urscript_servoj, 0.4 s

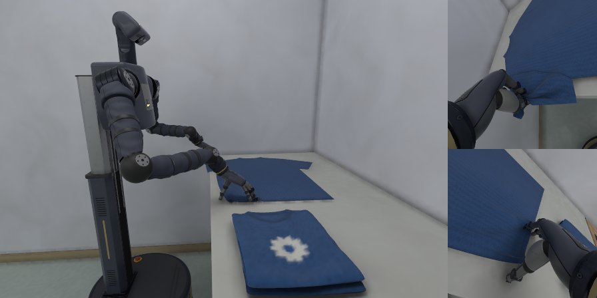R joints 21 38 -50 103 10 -64 54, 502 -181 13, 0 0 -100, 100 1 0, 96, tips 16 -19 120, 21 107 124, 4 116 122, -12 104 122, -28 100 105. L joints -17 43 -18 125 -2 -75 68, 377 315 33, 0 0 -100, -88 -48 0, 0, tips 15 -36 125, 22 -51 126, 6 -52 126, -12 -47 122, -27 -49 110. Torso joints 802. Base. Camera 408 -1102 447, 5 97 -23, 100 -5 -2
servoj([0.3646, 0.6603, -0.8806, 1.8046, 0.1805, -1.1109, 0.9492]) # right
rq_move(0) # right
set_thumb([0.016, -0.019, 0.120]) # right
set_index([0.021, 0.107, 0.124]) # right
set_middle([0.004, 0.116, 0.122]) # right
set_ring([-0.012, 0.104, 0.122]) # right
set_little([-0.028, 0.100, 0.105]) # right
servoj([-0.2937, 0.7526, -0.3090, 2.1755, -0.0281, -1.3037, 1.1893]) # left
rq_move(255) # left
set_thumb([0.015, -0.036, 0.125]) # left
set_index([0.022, -0.051, 0.126]) # left
set_middle([0.006, -0.052, 0.126]) # left
set_ring([-0.012, -0.047, 0.122]) # left
set_little([-0.027, -0.049, 0.110]) # left
set_torso([0.802])
set_base([0.000, 0.000, 0.0000])

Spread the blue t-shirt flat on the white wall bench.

servoj([0.3530, 0.6658, -0.8802, 1.8174, 0.1747, -1.1136, 0.9550]) # right
set_thumb([0.016, -0.011, 0.124]) # right
set_index([0.022, 0.102, 0.126]) # right
set_middle([0.004, 0.105, 0.125]) # right
set_little([-0.028, 0.102, 0.103]) # right
servoj([-0.2927, 0.7527, -0.3095, 2.1753, -0.0276, -1.3044, 1.1886]) # left
set_thumb([0.020, -0.077, 0.103]) # left
set_index([0.019, -0.029, 0.115]) # left
set_middle([0.005, -0.041, 0.120]) # left
set_base([0.000, 0.000, 0.0004])
